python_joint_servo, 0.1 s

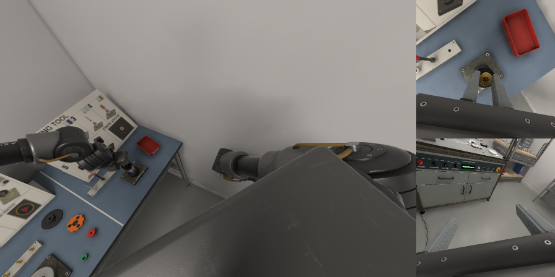R joints 41 -10 139 121 44 -3 -43, -136 -356 78, -93 4 -36, -16 84 51, 110. L joints 93 25 -123 103 -49 -25 -24, 567 185 133, 38 -5 -93, -14 -99 0, 23. Torso joints 895. Camera 116 -34 731, 52 -27 -81, -46 -89 0
right.servo_j([0.713, -0.175, 2.423, 2.118, 0.770, -0.053, -0.759])
right.gripper.move(0.110)
left.servo_j([1.615, 0.429, -2.154, 1.796, -0.858, -0.441, -0.418])
left.gripper.move(0.023)
torso.move(0.895)

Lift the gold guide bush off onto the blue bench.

right.servo_j([0.712, -0.174, 2.424, 2.115, 0.770, -0.052, -0.757])
left.servo_j([1.684, 0.440, -2.131, 1.846, -0.917, -0.399, -0.371])
left.gripper.move(0.000)
